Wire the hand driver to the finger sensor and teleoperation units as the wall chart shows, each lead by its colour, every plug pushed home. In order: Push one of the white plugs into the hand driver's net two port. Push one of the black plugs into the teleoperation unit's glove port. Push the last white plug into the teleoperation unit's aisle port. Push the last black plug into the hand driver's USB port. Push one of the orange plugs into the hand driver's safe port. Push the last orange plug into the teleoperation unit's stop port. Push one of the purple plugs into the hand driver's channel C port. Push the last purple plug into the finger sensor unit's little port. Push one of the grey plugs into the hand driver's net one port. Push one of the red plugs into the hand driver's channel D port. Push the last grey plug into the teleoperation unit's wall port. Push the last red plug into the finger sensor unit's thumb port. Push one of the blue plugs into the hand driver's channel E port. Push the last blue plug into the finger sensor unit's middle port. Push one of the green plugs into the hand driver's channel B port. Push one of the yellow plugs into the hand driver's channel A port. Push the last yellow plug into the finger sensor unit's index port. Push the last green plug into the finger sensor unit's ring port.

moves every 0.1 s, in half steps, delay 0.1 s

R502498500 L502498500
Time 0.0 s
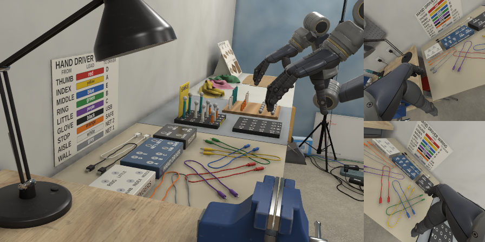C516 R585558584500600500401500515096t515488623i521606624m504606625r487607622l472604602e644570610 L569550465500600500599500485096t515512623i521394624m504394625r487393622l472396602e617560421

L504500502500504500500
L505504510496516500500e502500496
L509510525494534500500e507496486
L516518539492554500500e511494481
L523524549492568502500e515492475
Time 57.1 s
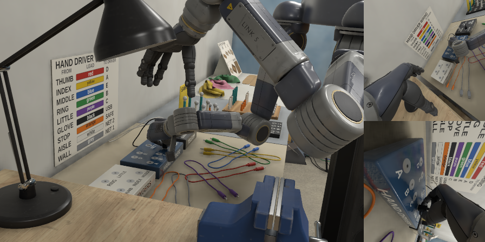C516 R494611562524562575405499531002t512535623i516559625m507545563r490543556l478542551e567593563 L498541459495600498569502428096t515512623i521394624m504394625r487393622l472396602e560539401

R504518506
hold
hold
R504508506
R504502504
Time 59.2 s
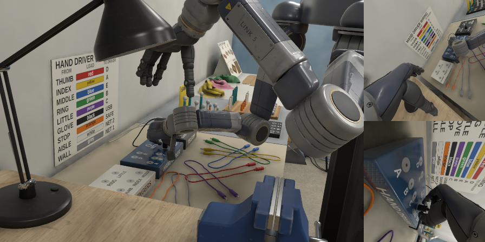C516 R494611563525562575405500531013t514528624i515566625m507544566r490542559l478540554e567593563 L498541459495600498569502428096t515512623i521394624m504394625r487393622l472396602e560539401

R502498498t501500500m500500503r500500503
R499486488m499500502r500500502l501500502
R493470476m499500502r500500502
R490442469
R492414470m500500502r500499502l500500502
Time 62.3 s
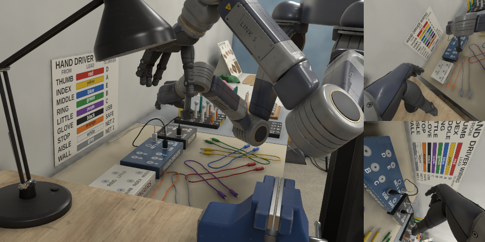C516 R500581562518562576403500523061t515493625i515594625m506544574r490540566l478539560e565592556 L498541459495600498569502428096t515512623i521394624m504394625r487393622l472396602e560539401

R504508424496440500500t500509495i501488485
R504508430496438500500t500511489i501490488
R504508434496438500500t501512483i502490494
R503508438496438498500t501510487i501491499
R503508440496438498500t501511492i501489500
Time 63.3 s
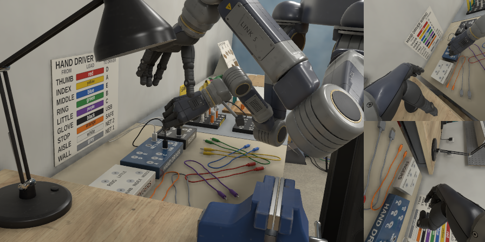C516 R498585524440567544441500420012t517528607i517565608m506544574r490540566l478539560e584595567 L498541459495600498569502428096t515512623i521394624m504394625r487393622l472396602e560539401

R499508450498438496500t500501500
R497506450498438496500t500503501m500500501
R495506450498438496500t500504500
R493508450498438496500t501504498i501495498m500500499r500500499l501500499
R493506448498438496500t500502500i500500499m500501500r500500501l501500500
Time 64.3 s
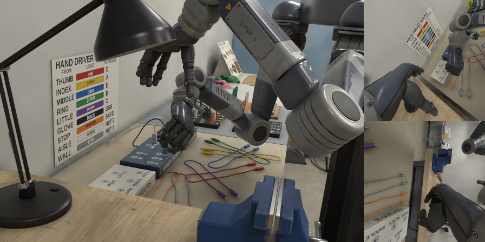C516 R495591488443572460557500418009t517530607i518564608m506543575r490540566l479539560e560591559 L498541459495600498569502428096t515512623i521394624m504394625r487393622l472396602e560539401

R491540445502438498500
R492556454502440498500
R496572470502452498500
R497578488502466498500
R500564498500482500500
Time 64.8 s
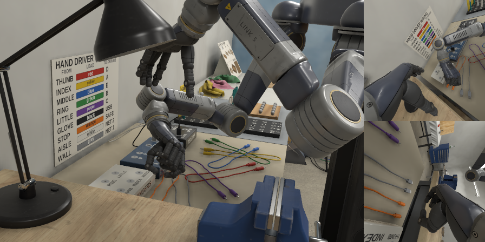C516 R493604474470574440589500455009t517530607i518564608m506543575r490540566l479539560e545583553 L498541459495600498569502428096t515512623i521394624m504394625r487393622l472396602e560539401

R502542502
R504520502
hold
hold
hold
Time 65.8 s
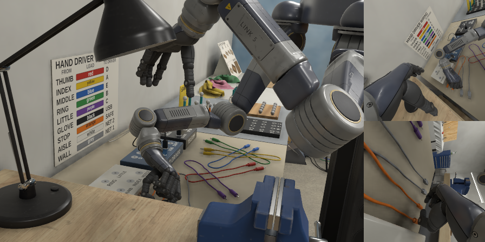C516 R492623473473575439591500460009t517530607i518564608m506543575r490540566l479539560e545582552 L498541459495600498569502428096t515512623i521394624m504394625r487393622l472396602e560539401

R500520498
R500508494500498500500
R501502490500494500500
R501502486500494500500t501499500
R501502486500494500500
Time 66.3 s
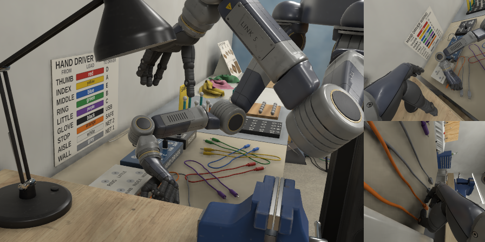C516 R492625471474574438592500462008t517530606i518564607m506543575r490540566l479539560e543581551 L498541460495600498569502428096t515512623i521394624m504394625r487393622l472396602e560539401

R502502492
hold
hold
hold
Rt500504501i500497501
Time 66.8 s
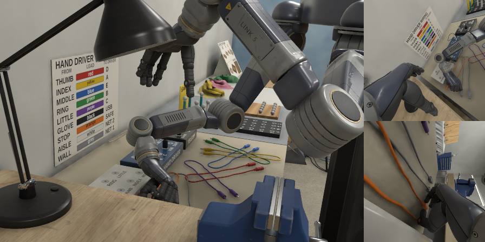C516 R492625470475574438593500463009t517530606i518563607m506543575r490540566l479539560e542580549 L498541459495600498569502428096t515512623i521394624m504394625r487393622l472396602e560539401

Ri500496501
Rt500504500
R502504502t501503500i501495500
Ri501495500
hold
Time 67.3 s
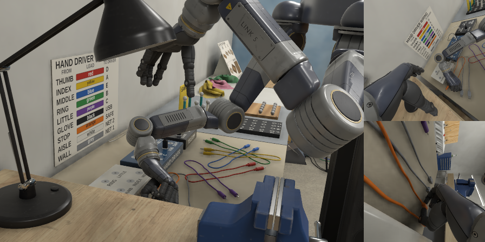C516 R492625470475574438593500463002t517534607i518559608m506543575r490540566l479539560e542580549 L498541459495600498569502428096t515512623i521394624m504394625r487393622l472396602e560539401

Rt500500499i500498499m500500499r500500499
Rt501505497i501494497m500500497r500500497l500500498
R502498504t501510495i502490495
R502482506t501510495i502489495m500500497r500500497l501500497
R511460521t501509496i502491495m500500497r500500497
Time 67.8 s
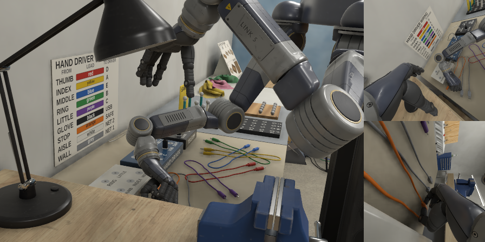C516 R492625470475575438593500463001t518535606i519558608m506543572r490540564l479539558e542580549 L498541459495600498569502428096t515512623i521394624m504394625r487393622l472396602e560539401

R525442547t501506498i501494497m500500497r500500497l501501497
R538442570504510498500t501505498m500500497r500500497
R544454580512530493500t500506497i500493496m500500497r500500497l500500498
R546464581519546487500t501508496i501492495m500500497r500500497l500500498
R544470576521552483500t500509495i501491495m500500497l500500498
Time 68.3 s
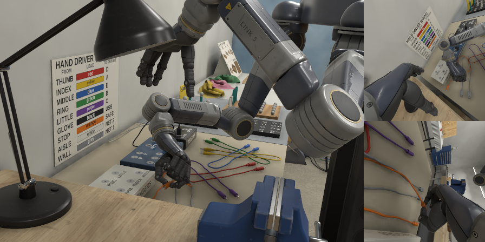C516 R501611488467580450584500445001t518535606i518557608m506543567r491540559l479540554e557590560 L498541460495600498569502428096t515512623i521394624m504394625r487393622l472396602e560539401

R540472572521554481500t501510494i502490494m500500497r500501498l500501498
R536474568519556481500t501511494i502489494m500501498
R534476566517556479500m500501498r499501499l500501499
R532478566515554477500r499501499
R529478566511554475500
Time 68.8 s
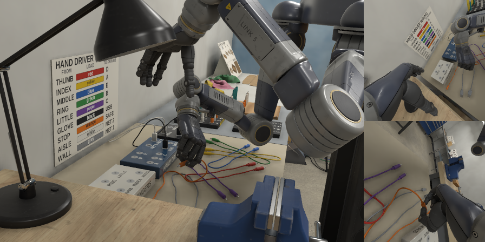C516 R510605507466592481549500413001t518535606i518557608m506544563r490541557l479541552e570594564 L498541459495600498569502428096t515512623i521394624m504394625r487393622l472396602e560539401

R527480564509554474500
R525482563508554472500m500501500r500501499l500501499
R523484563504554472500
R523486565501554474500
R523486565497556474500
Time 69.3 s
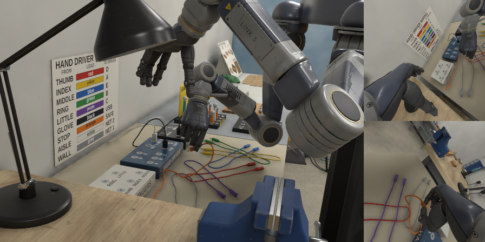C516 R517600525486599500499499400002t518535606i518557608m506545563r490542556l478542551e579595566 L498541459495600498569502428096t515512623i521394624m504394625r487393622l472396602e560539401

R521486565495556474500t500509495i502490494r500501500
R520488567493554474500t500511494i502489493
R520488567489554475500
R522488567487554477500t500509495i502490494
R524486569485554477500
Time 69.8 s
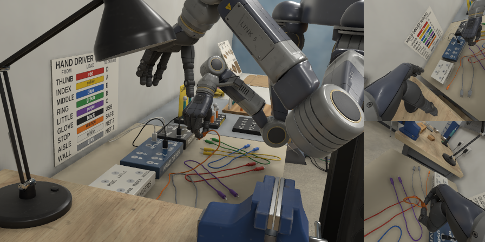C516 R524597543509599493447499415002t517535606i518557608m506545563r490543556l478542551e586595566 L498541459495600498569502428096t515512623i521394624m504394625r487393622l472396602e560539401

R524486571483554479500
R521490563485546483500t500511494i502489493
R512494541489530489500
R505496524492516496500t501510495i502490494
R503496518496512496500t501506497i502493496m500500499
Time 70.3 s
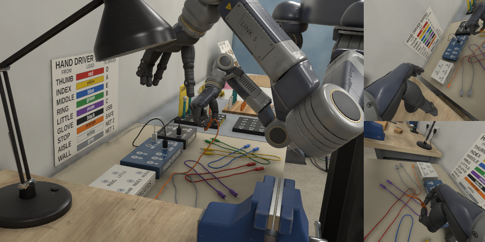C516 R528594558517595474418499443002t517535606i518557608m506545563r490543556l478542551e591595564 L498541460495600498569502428096t515512623i521394624m504394625r487393622l472396602e560539401

R503496518496512496500t500504498i501495497
R503496518496512498500
R503496518496512498500
R503496518494512498500e502500506
R501496520494514498500e503500510
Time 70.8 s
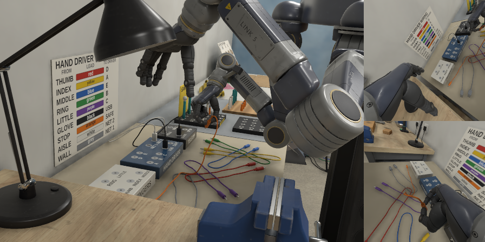C516 R529593563517593467411500454002t517535606i518557608m507545562r490543556l478542551e591595563 L498541460495600498569502428096t515512623i521394624m504394625r487393622l472396602e560539401

R499494522494516496500e497502510
R495494524492518496500e494502508
R493496522490520495500e522498539
R489494523492518498500e555488587
R485488523494518500500e551484593
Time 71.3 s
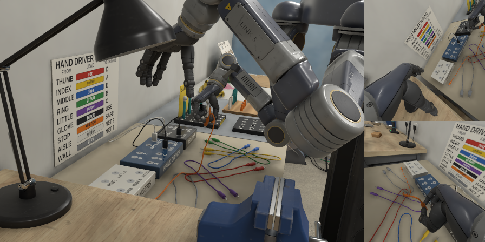C516 R527592567515590460406501466002t517535606i518557608m507545562r490543556l478542551e596594573 L498541459495600498569502428096t515512623i521394624m504394625r487393622l472396602e560539401

R487488519494516500500t500505497i501494496m500500501e523490551
R489494517492514500500e509496523
R489494515492514498500i501495497e507496516
R471492518488526497500t500505498e503494518
R445486523480542499500e491500512
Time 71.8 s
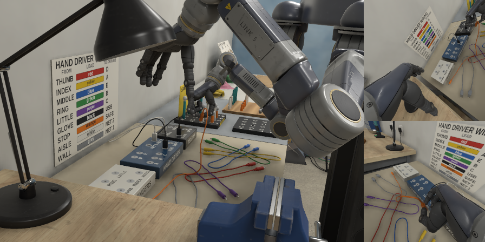C516 R523589571510587452402500479002t517535606i518557608m506545563r490543556l478542551e600592581 L498541460495600498569502428096t515512623i521394624m504394625r487393622l472396602e560539401

R426488526474552501500
R419494524474556503500t500506497i501494496e472512468
R429520518480546503500t501507497i502493496e464516430
R449548513486530503500t501508496i502492495e448516381
R463564510492520504500t501510495i502490494e430506356
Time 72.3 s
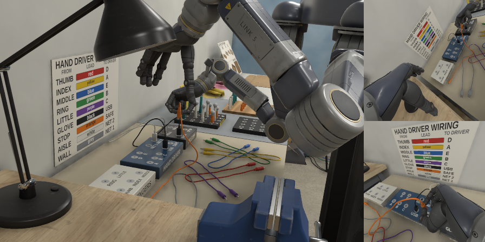C516 R502591576485575436403500523002t517535606i519557608m506545563r490543556l478542551e594594576 L498541460495600498569502428096t515512623i521394624m504394625r487393622l472396602e560539401

R480574505t501511495
R496578500500502500500
R502558498
R502534500i502489494
R504516502t502509495i502491494
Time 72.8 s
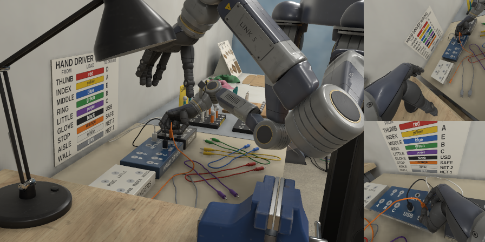C516 R498608577480573434404500529002t517535606i518557608m506545563r490543556l478542551e580593547 L498541459495600498569502428096t515512623i521394624m504394625r487393622l472396602e560539401

Rt501505497i501494496m500500499
Rt501504498i501495497
R500498500
hold
R500498500496500498500
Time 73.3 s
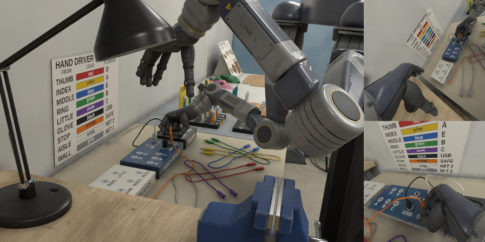C516 R498610577480573435404500529002t517535606i518557608m507545562r490543556l478542551e579592545 L498541459495600498569502428096t515512623i521394624m504394625r487393622l472396602e560539401

R500500498494500498500
R502500498494500498500
R500500498
R500504498498500500500
R502506500
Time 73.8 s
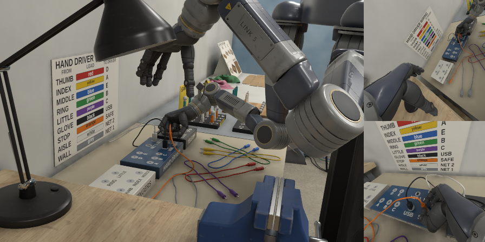C516 R498610576481571432404503529002t517535606i518557608m507545562r490543556l478542551e580593547 L498541460495600498569502428096t515512623i521394624m504394625r487393622l472396602e560539401

R502506500
R502506500
R502506500
hold
R502504502t500506497i501494497m500500501
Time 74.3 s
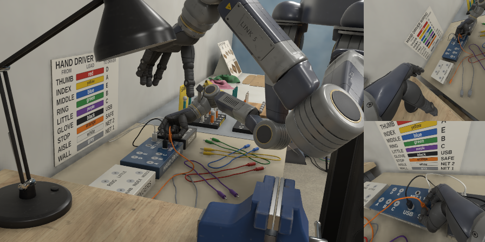C516 R498611576481571432404503529002t517534606i518557608m507545562r490543556l478542551e579593546 L498541459495600498569502428096t515512623i521394624m504394625r487393622l472396602e560539401

Rt500507496i501493496
Rt500508496i502492496
Rt500509495i502491495
Rt501512493i503488493
R502500504508500496500t502518489i503484489
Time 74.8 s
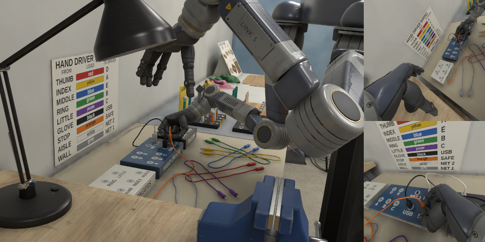C516 R498612576481571432404503529002t517534606i519557608m506545563r490543556l478542551e579593546 L498541459495600498569502428096t515512623i521394624m504394625r487393622l472396602e560539401

R502500506518500495500t502519489i504483489
R504500506522500493500i504482488
R504500506520500493500t501520488
R502504508512500497500
R502508508
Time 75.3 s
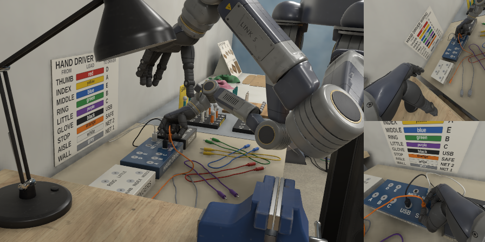C516 R498612577485581444404503529002t518535606i519557608m507545563r490543556l478542551e581592546 L498541459495600498569502428096t515512623i521394624m504394625r487393622l472396602e560539401

R504512506
R502514504
R502516502
R502518502
R502518502
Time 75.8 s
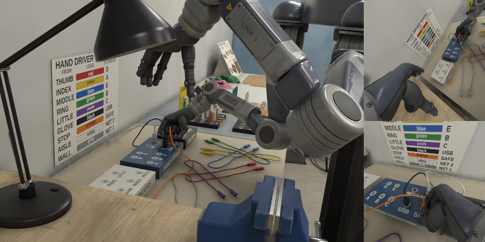C516 R498614577485582444404502529002t518535606i519557608m507545563r490543556l478542551e580592545 L498541459495600498569502428096t515512623i521394624m504394625r487393622l472396602e560539401

R502516502
R500516502
hold
hold
R500506500500500498500
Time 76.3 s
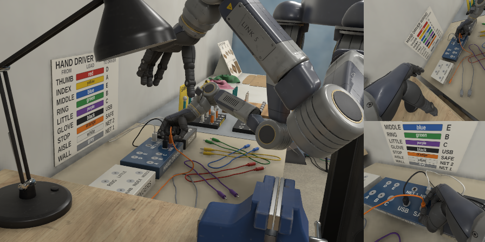C516 R498614578485582444404502529002t518535606i519557607m507545563r490543556l478542551e580592545 L498541459495600498569502428096t515512623i521394624m504394625r487393622l472396602e560539401

R500500498
R500496498
R500494498
R500494498
hold
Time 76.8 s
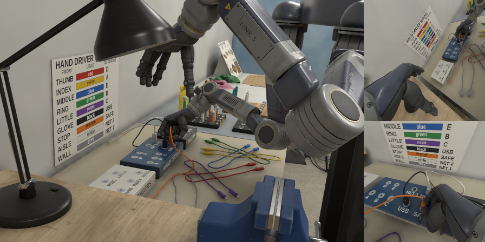C516 R498614578486582445404503529001t517535607i519556608m507545563r490543556l478542551e580592544 L498541460495600498569502428096t515512623i521394624m504394625r487393622l472396602e560539401

hold
hold
hold
Rt504519487
Re487496489
Re473490479
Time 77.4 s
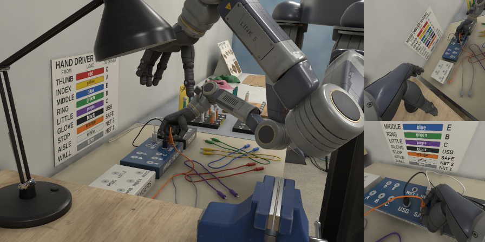C516 R498614577485582445404503529001t517535607i519556608m507545563r490543556l478542551e580592544 L498541460495600498569502428096t515512623i521394624m504394625r487393622l472396602e560539401

Rt502510494i502491494e477492483
Rt499500500i500499500
R500498500t500498500i500501500
Rt500497501i499503500
Rt501496500i500505500
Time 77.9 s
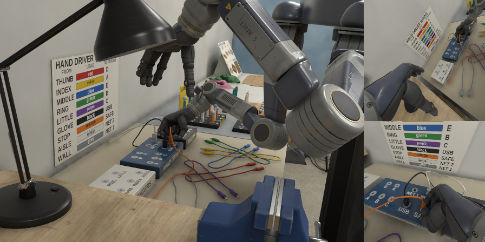C516 R498614577485582444404503529004t516533607i518557608m507545563r490543556l478542551e576591541 L498541460495600498569502428096t515512623i521394624m504394625r487393622l472396602e560539401

Rt501495500i499507500m500499503r500499502l500499501
Rm500499506r500498504l501497503
Rt501499499r500499503l500499504
R506488506m500500506r500499506l500499503
R507468518t500502500m500500505l500499506e497506524
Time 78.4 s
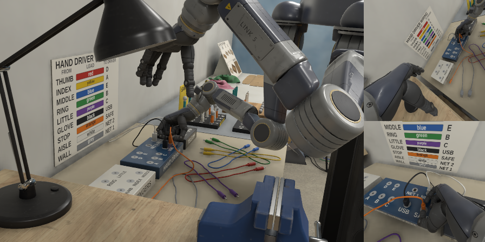C516 R498613577485582444404503529011t517528606i517564608m506544569r490541560l478540554e576591541 L498541459495600498569502428096t515512623i521394624m504394625r487393622l472396602e560539401

R507444522502500500500t500501500i500500499m500499505r500499505e488508537
R505422514502498500500m500500502r500500502e476508539
R504410504502494500500m500500502r500500502e454502532
R496414472514482497500
R484424429532466494500
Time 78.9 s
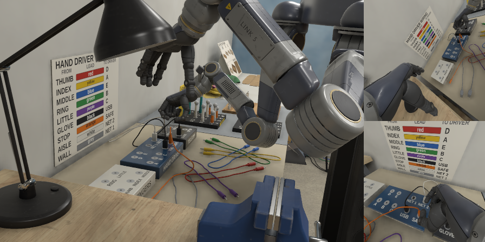C516 R499592578490585448403502523009t517530606i518564608m507544574r490540566l478539559e567591549 L498541460495600498569502428096t515512623i521394624m504394625r487393622l472396602e560539401

R477448401542458494500
R476476389542456498500
R478492387542454502500
R480496391542454506500
R482498395542454510500
